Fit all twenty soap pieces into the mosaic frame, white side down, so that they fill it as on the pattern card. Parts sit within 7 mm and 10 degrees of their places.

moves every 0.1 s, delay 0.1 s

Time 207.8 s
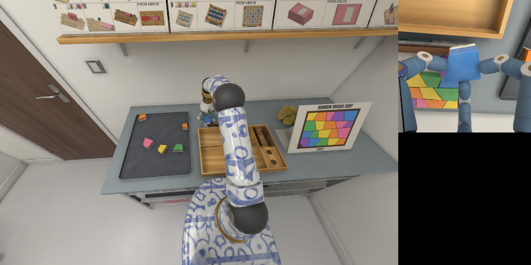C552 R515663405500600500408500539037t500467634i525515633m485509630e524567331

R532510520501509500500
R521508512501506500500
R510505506
hold
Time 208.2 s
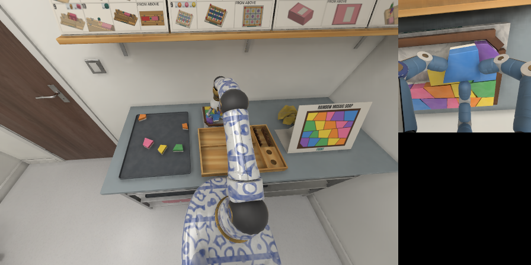C552 R530667414500600499414500551037t500467634i525515633m485509630e530576338

R500500500501500500500t500508498i491492494
hold
hold
hold
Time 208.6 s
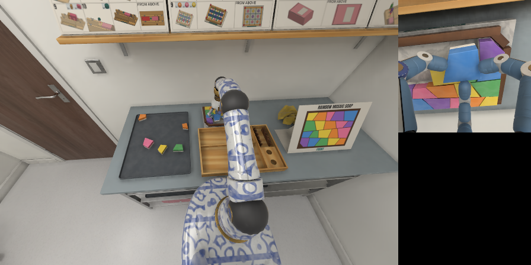C552 R531668415500600500414500552037t500467635i525514633m485509630e531577338

R500502500500501502500e498501500
R500504499501503503500e501499500
R501505499501504504500e504499500
R501505499501503504500
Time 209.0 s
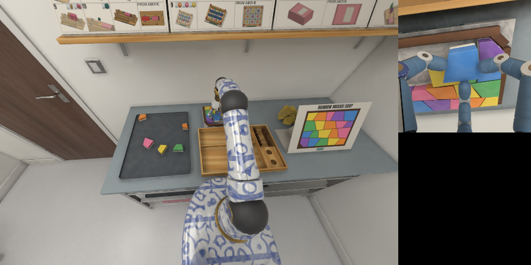C552 R531669415498600501416498553037t500467635i525514633m485509630e531577338

R500506500500502503500
R499505500
R499505500500500500500
R499505501
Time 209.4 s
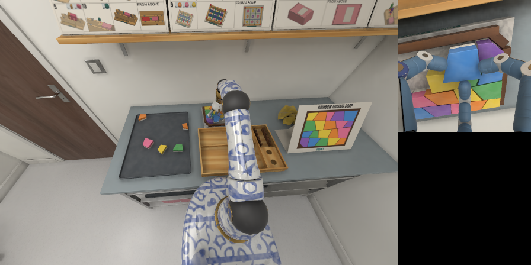C552 R531671415494600501418494556037t500467635i525514633m485509630e532577339

R499505502
R499504503
R499504502
R499505501i490492494m508494493
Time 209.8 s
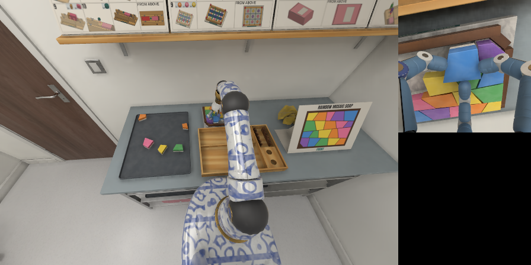C552 R530673416494600501417494556037t500467635i525514633m485509630e532579339

R500505500
hold
hold
hold
